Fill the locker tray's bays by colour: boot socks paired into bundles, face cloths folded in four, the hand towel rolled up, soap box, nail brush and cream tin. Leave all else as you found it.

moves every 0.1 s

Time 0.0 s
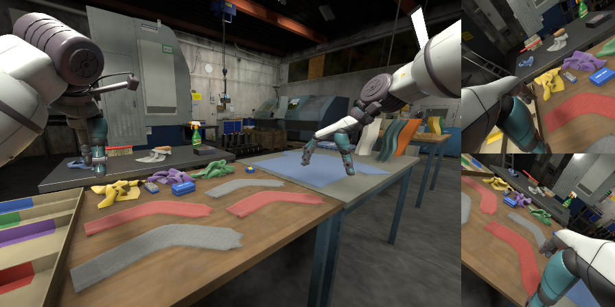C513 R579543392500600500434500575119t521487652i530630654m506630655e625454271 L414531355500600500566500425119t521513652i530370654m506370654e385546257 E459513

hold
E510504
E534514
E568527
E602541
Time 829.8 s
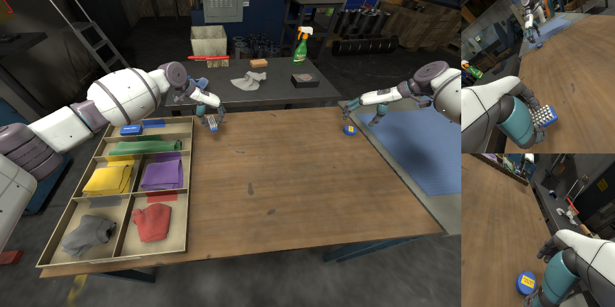C551 R648630408504600507413500550085t521505653i529611655m505611655e652556286 L476629402501600500405501470031t521466652i530415655m506414654e384573307 E494550

L460499504499504501500
L459500505500504500500t502495500i500505499m500502500e488496493
L458501507500504500500
L457501508500504500500
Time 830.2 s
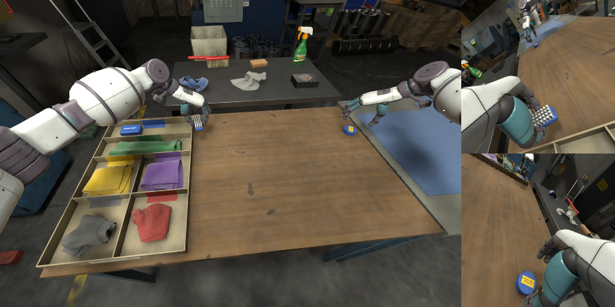C551 R648630408504600508413500550085t521505653i529611655m505611655e652556287 L460629404501600500403501476031t522467653i530416655m506415654e379572304 E494550

L456503507499504501500t501493499i500506499m500502499
L455505506499504501500
L455503506500504500500e493496497
L454503505500504500500e493495497
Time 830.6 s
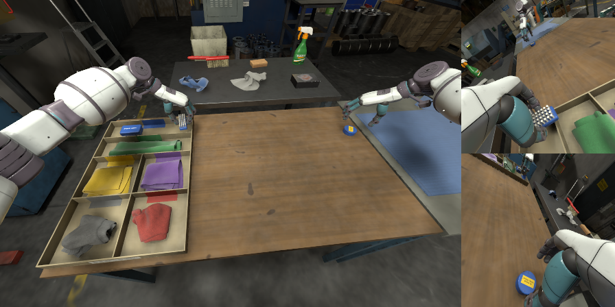C551 R648630408504600507413500550085t521505653i529611655m505611655e652556286 L442630407501600499402501482030t522467653i530416655m506416654e377572302 E494550

L450500506500503501500e494494498
L447500505500504501500e497494499
L446502505500504501500e498494500
L448503504500504500500e500494502
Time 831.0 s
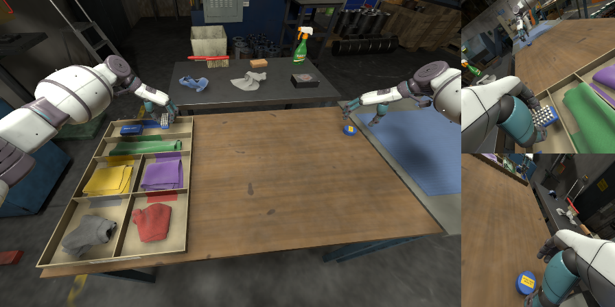C550 R648630408504600508413500550085t521505653i529611655m505611655e652556287 L421630409501600500401501487030t522467653i530416655m506416654e375570301 E494550

L457503504499503501500
L469499504500502501500
L485499503
hold
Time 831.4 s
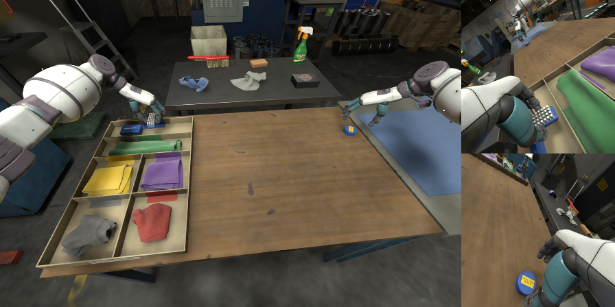C551 R648630408504600507413500550085t521505653i529611655m505611655e652556286 L407631410501600500400501490030t522467653i530416655m506416654e376568302 E494550

hold
L500500500
hold
hold
hold
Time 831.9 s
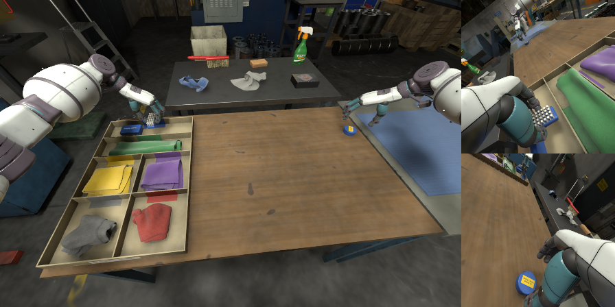C551 R648630408504600507413500550085t521505653i529611655m505611655e652556287 L407631411500600500400500490030t522467653i530416655m506416654e376568303 E494550

L500503500
L500507499
L501512499
L501515499
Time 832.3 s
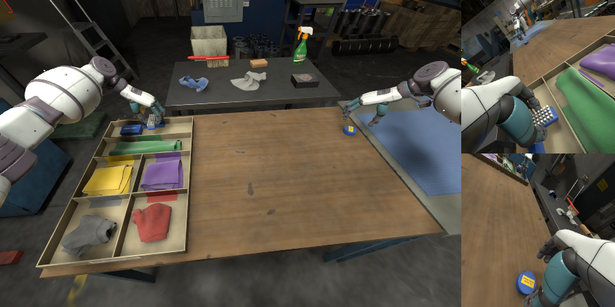C550 R648630408504600507413500550085t521505653i529611655m505611655e652556287 L407633410500600500400500490030t522467653i530416655m506416654e376569303 E494550

L501517499
L500517500
L500516501
L501515501
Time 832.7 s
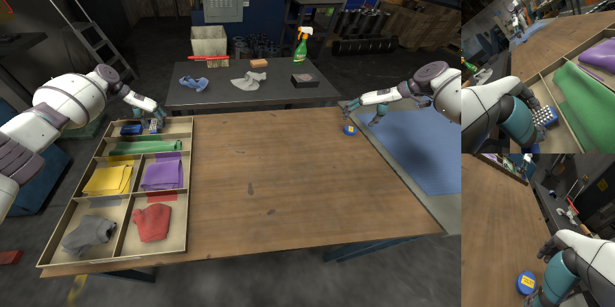C551 R648630408504600507413500550085t521505653i529611655m505611655e652556287 L407640410500600500400500490030t522467653i530416655m506416654e378572303 E494550

L500513500
L499510499t500493499
hold
hold
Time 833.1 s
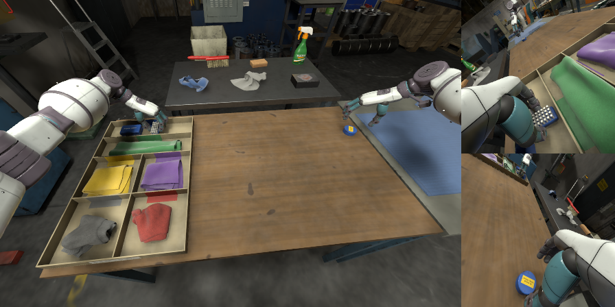C551 R648630408504600507413500550085t521505653i529611655m506611655e652556286 L407644410500600500400500490030t522467654i530416655m506416654e379574303 E494550

hold
L500500500
hold
L500501500
L500502500
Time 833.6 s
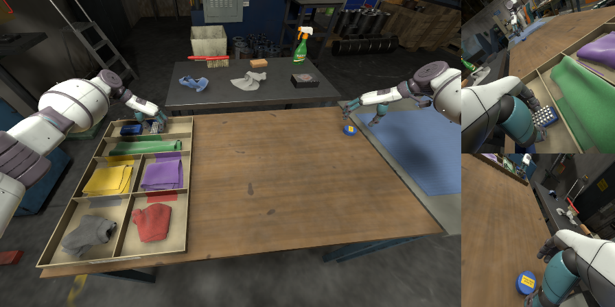C551 R648630408504600507413500550085t521505653i529611655m505611655e652556287 L407644410500600500400500490030t522467654i530416655m506416654e379574303 E494550

L499503500
L499503500
L499502500
L500502501
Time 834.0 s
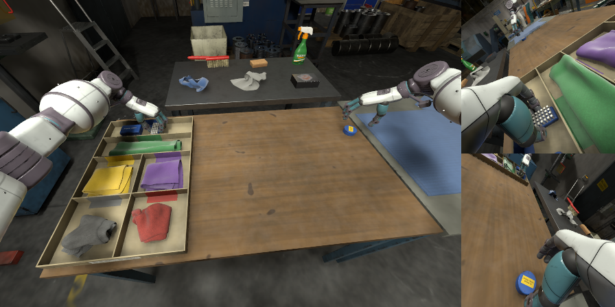C551 R648630408504600507413500550085t521505653i529611655m505611655e652556287 L407646410500600500400500490030t522467654i530416655m506416654e380575303 E494550

L500502501
L500502501
L500502501
L500503501
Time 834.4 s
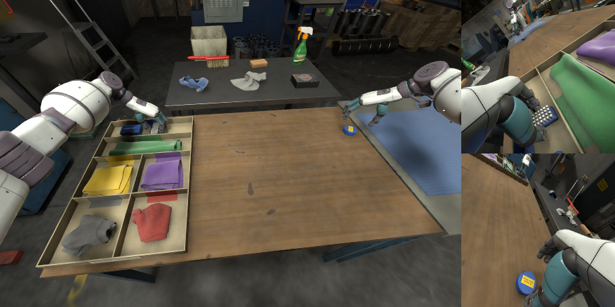C550 R648630408504600507413500550085t521505653i529611655m505611655e652556287 L407646411500600500400500490030t522467654i530416655m506416654e380575304 E494550

L500500500
hold
hold
hold
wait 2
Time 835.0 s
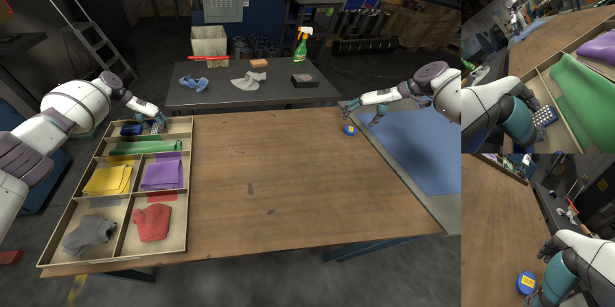C550 R648630408504600507413500550085t521505653i529611655m505611655e652556287 L407646411500600500400500490030t522467654i530416655m506416654e380575304 E494550

Lt500496499i500503499m500501500
Lt501500500i500501500m500501500
Lt500501500i500499500m500499500
hold
Lt500501500i500499500m500498500
Lt500501500i500498500m500498500
Lt500505500i500495500m500495500
Lt500506500i500496500
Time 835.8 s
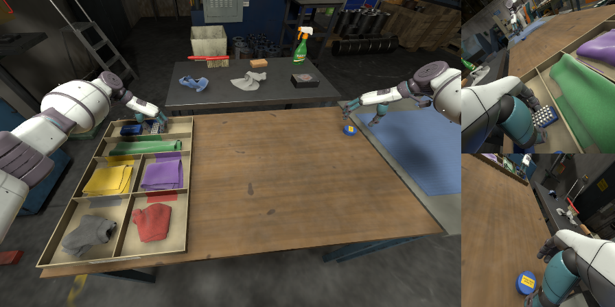C551 R648630408504600507413500550085t521505653i529611655m505611655e652556287 L407646411500600500400500490039t522471654i530412655m506411654e380575303 E494550

Lt500504500
Lm500500501
Lt500501500i500499500m500500501
hold
Lm500499500
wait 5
L500497500
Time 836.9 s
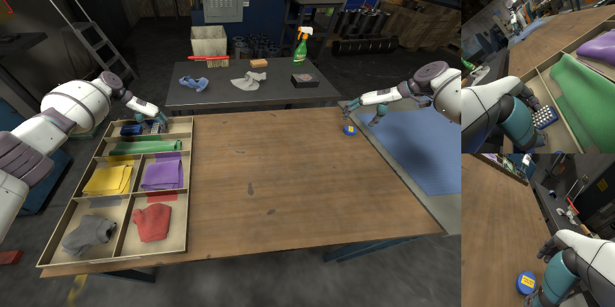C551 R648630408504600507413500550085t521505653i529611655m505611655e652556287 L407646411500600500400500490045t521474654i530410655m506409655e380575303 E494550

L500493500
L500488500
L500485499
L499483499
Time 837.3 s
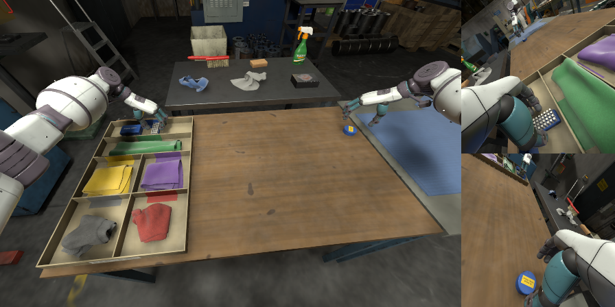C551 R648630408504600507413500550085t521505653i529611655m506611655e652556287 L407641410500600500400500490045t521474654i530410655m506409655e379573303 E494550

L499483499
L500483500
L501484500
L502486500
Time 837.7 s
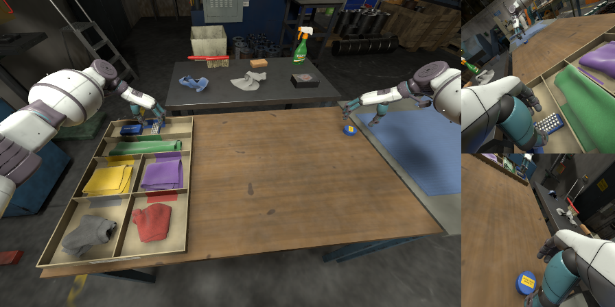C551 R648630408504600507413500550085t521505653i529611655m505611655e652556287 L407634410500600500400500490045t521474654i530410655m506409655e377571302 E494550

L501489500
L501494500
hold
hold
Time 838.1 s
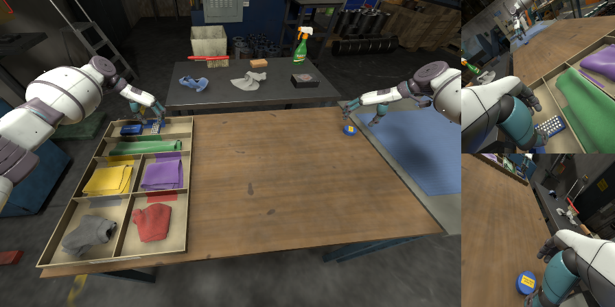C551 R648630408504600507413500550085t521505653i529611655m505611655e652556287 L407632410500600500400500490045t521474654i530410655m506409655e376570302 E494550

hold
hold
R500503501 L497495497500499500500
R500506501 L494490493500498500500
R500510501 L490485488500495500500e478494484
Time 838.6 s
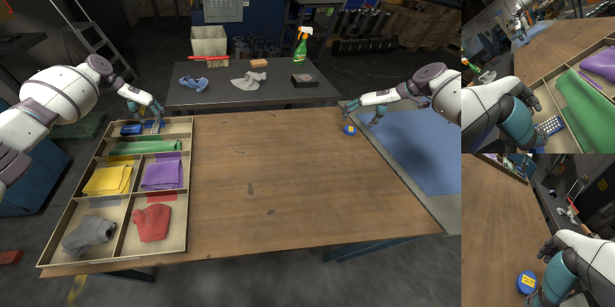C551 R648631408504600507413500550085t521505653i529611655m505611655e651557287 L406630409500600500401500488045t521474654i530410655m506409655e374570300 E494550

R501512501i500499500m500499500 L489483485500494499500e474493480
R501513501 L485481484500493499500
R501513501t500501500i501500500m501500500 L484483484500493499500
R501511501i501500500m500499500 L483485484500493500500
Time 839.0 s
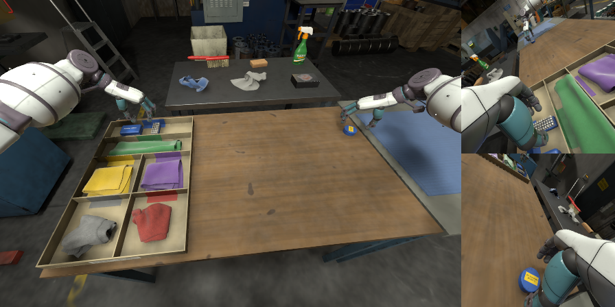C550 R648636408504600507413500550085t521505653i530611655m506611655e650559289 L400623402500600500402500478045t521474654i530410655m506409655e364567292 E494550

R500511501 L482488483499493500500
R501509500 L480490484499492499500
R501508500 L479492485500491499500
R501507500i500499500 L479494484500491500500
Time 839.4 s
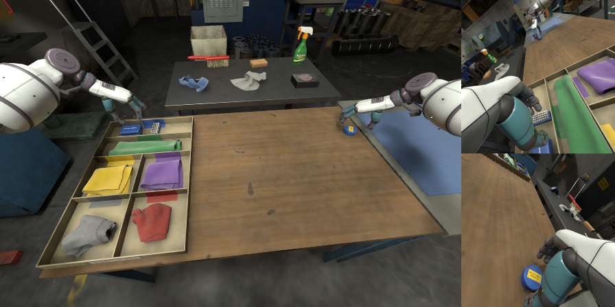C551 R648640408504600507413500550084t521506653i530610655m506610655e649561289 L392619396500600500406500467045t521474654i530410655m506409655e355566282 E494550

R500508500 L478494482500491500500
R500508500 L477493482500491499500e480493472
R500508500 L476492482500491499500
R500506500 L476494482500490500500
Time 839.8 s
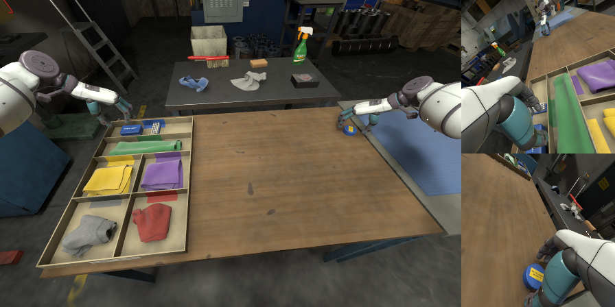C550 R648643409504600507413500550083t521506653i530610655m506610655e648562290 L383616389500600500410500455045t521474654i530410655m506409655e347564272 E494550

R500506500 L475496482500490500500
R499504500 L474497482500491500500
R499504500 L472497481500491500500
R500504500t500501500 L472498481500491500500
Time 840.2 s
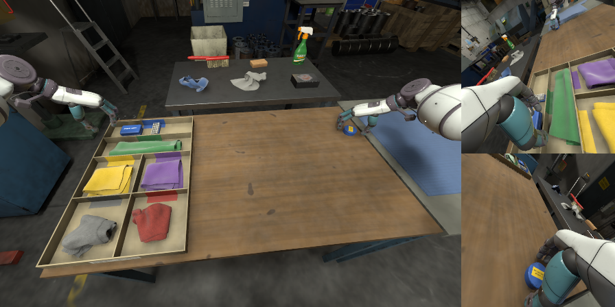C551 R648645409504600507413500550083t521506653i530610655m506610655e647563290 L372615381500600500417500444045t521474654i530410655m506409655e340562260 E494550

R501504499 L473497482500491499500
R500503499 L478498486500492499500e490491479
R499502500 L483499490500494500500
R499501501500499500500 L491500494
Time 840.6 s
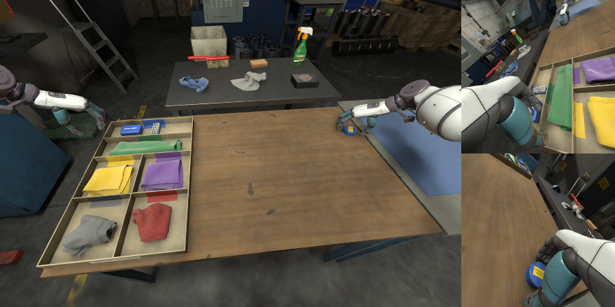C550 R648646409504600508413500550083t521506653i530610655m506610655e647564291 L363614376500600500423500436045t521474654i530410655m506409655e336559251 E494550

L497501498
hold
hold
hold
Rt500502500i500498500m500498500
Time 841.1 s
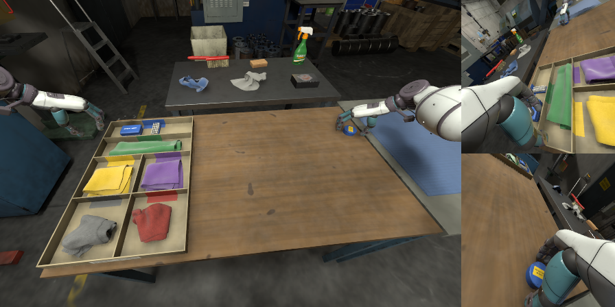C551 R648646409504600508413500549083t521506653i530610655m506610655e647564291 L363614376500600500423500436045t521474654i530410655m506409655e336558250 E494550

Rt500505500i500495500m500495500
Rm500495500
Ri500498500m500499500
Rt500507500i500496500m500498500
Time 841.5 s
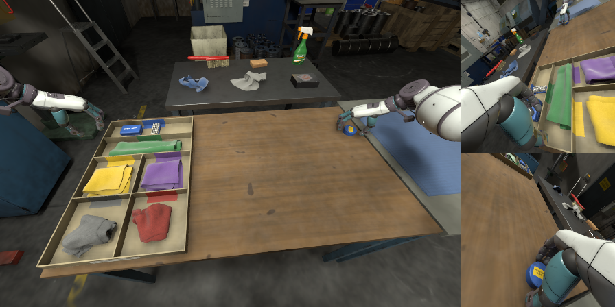C551 R648646409504600508413500549074t521511653i530605655m506606655e647564291 L363614376500600500423500436045t521474654i530410655m506409655e336558250 E494550

Rt499500500i500499500m500499500
Rt500503500i500497500m500497500
Rt500501500m500499500
Rt500502500i500497500m500496500
Rt500503500m500498500
Rt500501500
Rt500501500i500499500m500499500
Ri500498500m500498500
Ri500499500m500499500
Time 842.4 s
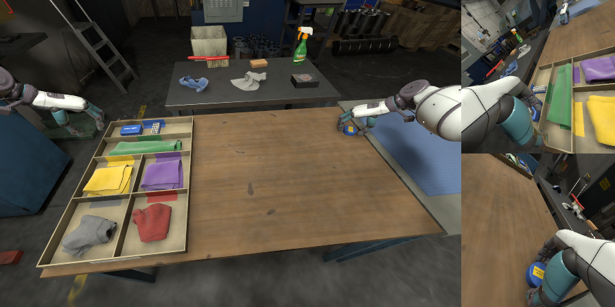C551 R648646409504600508413500549062t521517653i530599655m506600655e647564291 L363614376500600500423500436045t521474654i530410655m506409655e336558250 E494550

Rt500504500i500497500m500498500
Rt500501500i500499500
Rt500501500i500499500
Rt500505500i500496500m500497500
Rt500502500i500497500m500497500
Rt500502500m500498500
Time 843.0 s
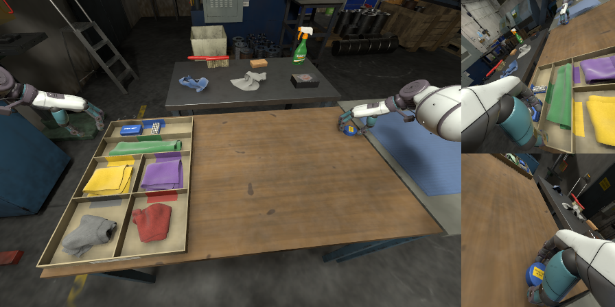C551 R648646409504600508413500549055t522521653i530595655m506597655e647564291 L363614376500600500423500436045t521474654i530410655m506409655e336558250 E494550

Rt500505499i500496499m500497499
Rt500510499i500493499m500496499
Rt500510499
Rt501510499i500493500m500496500
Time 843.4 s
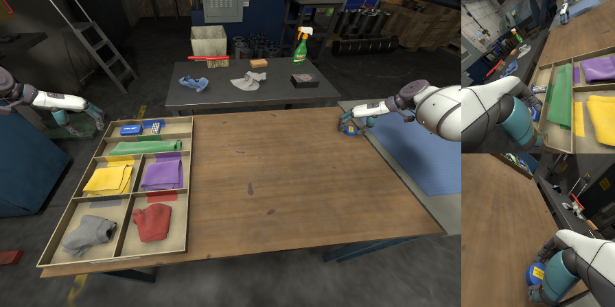C551 R648646409504600508413500549051t521523653i530594655m506595655e647564291 L363614376500600500423500436045t521474654i530410655m506409655e336559250 E494550

R500500500
Ri499493499m500495499
hold
hold
R499498500
